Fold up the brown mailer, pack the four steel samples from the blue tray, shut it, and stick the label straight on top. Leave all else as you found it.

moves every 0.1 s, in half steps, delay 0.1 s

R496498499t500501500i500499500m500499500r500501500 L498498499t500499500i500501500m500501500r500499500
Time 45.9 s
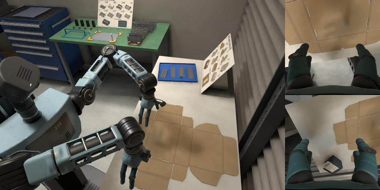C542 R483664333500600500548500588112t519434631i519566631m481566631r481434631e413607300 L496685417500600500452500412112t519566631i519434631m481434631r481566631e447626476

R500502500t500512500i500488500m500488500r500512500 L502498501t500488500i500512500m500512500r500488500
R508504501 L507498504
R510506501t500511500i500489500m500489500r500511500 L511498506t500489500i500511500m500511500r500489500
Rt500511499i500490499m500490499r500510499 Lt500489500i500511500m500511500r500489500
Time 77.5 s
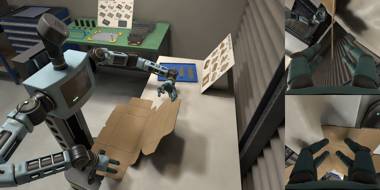C542 R452706356546586522415535540038t519484631i519538635m481516631r481484631e358639316 L523689456472500404574564479058t519537631i519463631m481463631r481537631e467668530

Ri500480497
R498496499i500484497 L499500502
hold
hold
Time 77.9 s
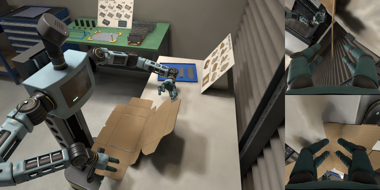C542 R452704356546586522415535540018t519484631i519518632m481516631r481484631e357639317 L523689457472500404574564479058t519537631i519463631m481463631r481537631e468668529

Ri500498499
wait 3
R492494531492500506500t500489500i500511500m500511500r500489500 L484498505504502487500t500488500i500512500m500512500r500488500
R486488565481500513500t500477500i500523500m500523500r500477500e562488488 L465494510508506473500
R482478610468498521500t500470500i500530500m500530500r500470500e630478487 L441490519516512455500t500488500i500512500m500512500r500488500
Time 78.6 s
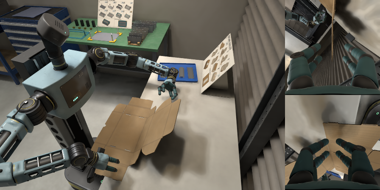C542 R451704358544587521415534539026t519478632i519521631m481521632r481479631e360639316 L522689457471502404575562479048t519532631i519468631m481468631r481533631e466667532

R483474639458500527500e697464499 L425488526522516442500t500495499i500508499m500507499r500492499
R484476663455500522500m500514499e753464536 L413488529527518433500t500485495i500523492m500523492r500477492
R484484677457502510500e776468581 L409488530529518429500t500495499i500508498m500507498r500492498
R477500686464502489500 L407486529529520429500t500502501i500497501m500498501r500503501
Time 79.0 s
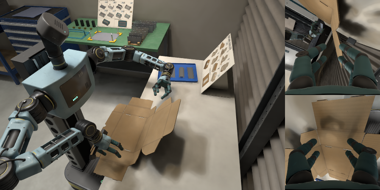C542 R449701380532595501410530532078t519452632i519546631m481546632r481454631e396633319 L511688461468524408590538479017t519518629i519485628m481484628r481515628e459655545

R472510682471502472500 L408486525527520433500m500490504
R464514654482500463500i500501500 L418490514526518443500
R464508613491498468500 L434494502523514455500
R472504562498498479500 L457498497515510471500
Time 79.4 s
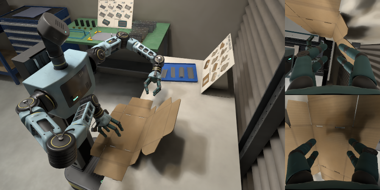C542 R445702407544588484416547526079t519452631i519548631m481548631r481452631e429637344 L497687465473548416596508473029t519523631i519478631m481478631r481522631e451635553

L477498495
hold
R497500501500500500500
hold
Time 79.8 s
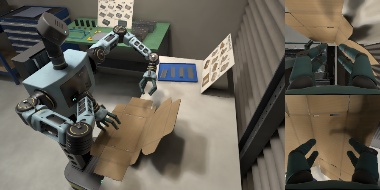C542 R443702413550585484419552526080t519452631i519548631m481548631r481452631e432638349 L493687465475554420596501471029t519523631i519478631m481477631r481523631e450632553

hold
hold
B496500500
R498500499 B483498500
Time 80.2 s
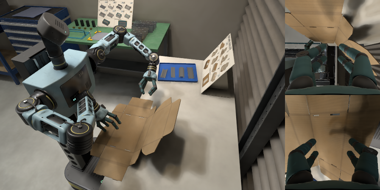C542 R443702413550585484419552526080t519452631i519548631m481548631r481452631e432638349 L493687465475554420596501470029t519523631i519478631m481477631r481523631e450632553

B468497500
B458496500
B459496500
B469497500
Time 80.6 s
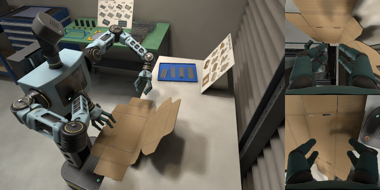C542 R433702416550585484419552526080t519452631i519548631m481548631r481452631e422638353 L483687468475554420596501470029t519523631i519478631m481477631r481523631e439631557

hold
hold
hold
hold
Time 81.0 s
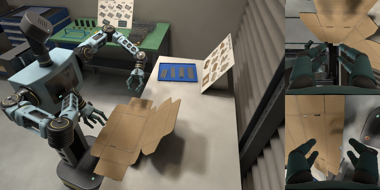C542 R425703419550585484419552526080t519452631i519548631m481548631r481452631e414638355 L476687471475554420596501470029t519523631i519478631m481477631r481523631e432633559

hold
hold
hold
hold
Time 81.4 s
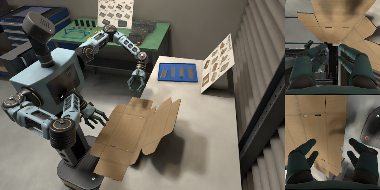C542 R425702419550585484419552525080t519452631i519548631m481548631r481452631e414638355 L475687471475554420596501470029t519523631i519478631m481477631r481523631e432632559

hold
hold
hold
R499522497 L498510472508500496500
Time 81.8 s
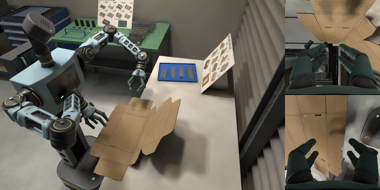C542 R425702419550585484419552526080t519452631i519548631m481548631r481452631e414638355 L476687470475554420596501470029t519523631i519478631m481477631r481523631e432632559

R504548495499500497500 L502524442516502495500
R507574492499500496500 L505542399528502490500
R510582488 L510552369538500487500
R517570486499500496500 L512558349543498484500
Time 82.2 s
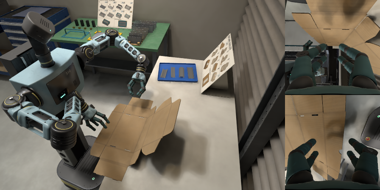C542 R426710418551585483419553525080t519452631i519548631m481548631r481452631e414643356 L476692461475562426595501469030t519523631i519478631m481477631r481523631e439649554

R526548485499500496500 L513560338546498481500
R536524484 L513558340546498481500
R540510485501500496500 L511556352543498482500
R531502489 L506550382534498486500
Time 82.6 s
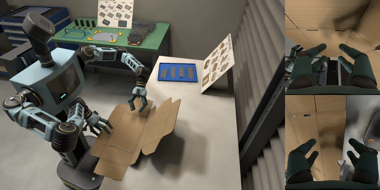C542 R431718416552583483420555525080t519452631i519548631m481548631r481452631e414644355 L479703436480580444595501469030t519523631i519477631m481477631r481523631e453667530

R517500493 L501546416524498489500
L499544449
R500494500 L498544472
R497478501e501482498 L500532487
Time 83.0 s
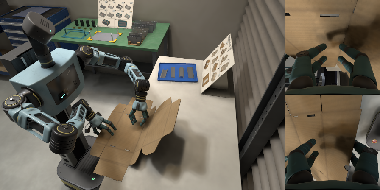C542 R434719415553583483421556525080t519452631i519548631m481548631r481452631e413644354 L479710423485588454595501470030t519523631i519477631m481477631r481523631e458670518

R500458500499500502500 L499518496501500498500
R507440498502500507500
R519432493504500514500
R533434487507500523500 Li500499501
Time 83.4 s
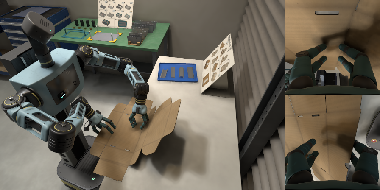C542 R435712415552584484420554526081t519452631i519549631m481549631r481452631e412638352 L479713422486588455595500470029t519523631i519478630m481477631r481523631e458671516

R545444485511500533500
R555458484512500542500i500497500 L499514502
R564472483515500547500m500496501 Li500496503
R571484482516500549500i500495500m500495501 Li500493504
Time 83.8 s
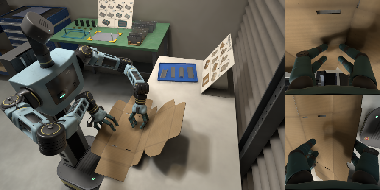C542 R441704412535593488411537528083t519452631i519551631m481552631r481452631e408634346 L480712421486588456595500470024t519523631i519483628m481477631r481523631e458671516

R577494480518500550500m500494501 Li500490505
R583502476517502547500i500495501m500494501 Li500489505
R590510474515502540500i500495501m500494501 Li500488505
R590520474511502526500m500494501 Li500487504
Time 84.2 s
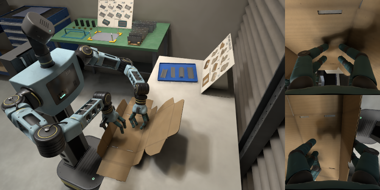C542 R452703409508600496405509530081t519452631i519549631m481550631r481452631e409636347 L480713421486588455595500470023t518523631i519483630m481477631r481523631e458671516

R586528475 Lt500501501i500485504
R572534479i500494500m500492500 Li500484503
R555536484m500491500 Li500483503
R538534487i500493500m500491500 Li500482503
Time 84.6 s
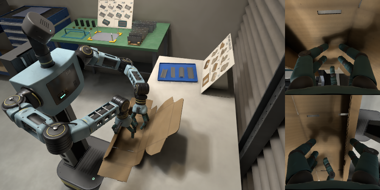C542 R465708405499600500405499530082t519452631i519550631m481551631r481452631e412640352 L480713422487588455595499470026t519523631i519481631m481477631r481523631e458671516

R524532491m500489501 Li500484502
R510524495m500486502 Li500484502
R496512499i500487502m500483502
R475492505i500485503m500481503
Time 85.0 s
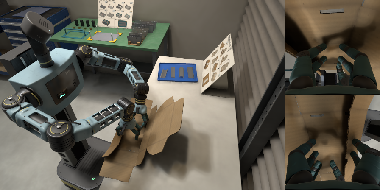C542 R468709404497600501405497530086t519452631i519554629m481556629r481452631e413641354 L480713422486588455595499470030t518524632i519477631m481477631r481523631e458671516

R454474513i500485503m500480503e485476474
R435472519i500487502m500482502e481472469
R426480523m500486501 Lt500501500
R431504520i500498501m500492500
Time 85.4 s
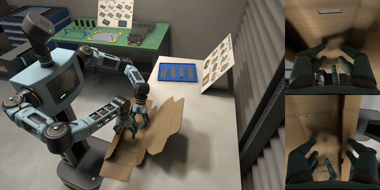C542 R461706406500600500405500530073t519452631i519541632m481541632r481452631e411637349 L480713421486588455595500470031t518522631i519475631m481477631r481523631e458671516

R446528517i500506500m500497500 Li500489502
R465542510i500508499m500501500
R479548506i500508499m500503500 Li500489502
R489548503m500505500 Li500490502
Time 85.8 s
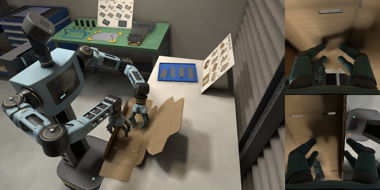C542 R453709409500600500405500530075t519452631i519543632m481538632r481452631e410638348 L480713421486588455595500470031t518523631i519475631m481477631r481523631e458671516

R494544500m500505500
R496530499m500505499
R498518499m500505499 Lt501501499i500491501
Rm500504499
